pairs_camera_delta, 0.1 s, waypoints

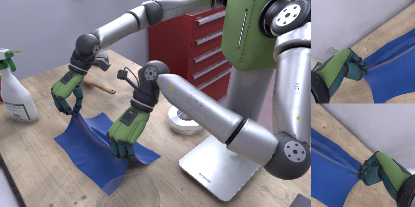R -270 32 763, -2 82 57, -67 42 -62, 0, tips 16 32 123, 21 45 124, 4 44 124, -12 47 122, -28 49 109. L -85 130 625, -2 82 57, 66 -42 62, 0, tips 15 -34 124, 22 -47 125, 4 -47 124, -12 -47 122, -28 -49 109. Camera 555, -1 -80 -60

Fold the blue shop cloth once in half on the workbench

R: position x=-18 y=-37 z=-50 rotation rx=-4.2 ry=-2.1 rz=+2.8 thumb thumb_x=+1 thumb_y=+8 thumb_z=-2 index index_x=-1 index_y=-6 index_z=-2 middle middle_x=+0 middle_y=+0 middle_z=-1 ring ring_x=+0 ring_y=+0 ring_z=+0 little little_x=+0 little_y=+1 little_z=+0 | L: position x=-23 y=-33 z=-56 rotation rx=-4.2 ry=-2.2 rz=+3.1 thumb thumb_x=+2 thumb_y=-15 thumb_z=-5 index index_x=-2 index_y=+8 index_z=-3 middle middle_x=+0 middle_y=+2 middle_z=-1 ring ring_x=+0 ring_y=-1 ring_z=+0 little little_x=+0 little_y=-1 little_z=+0
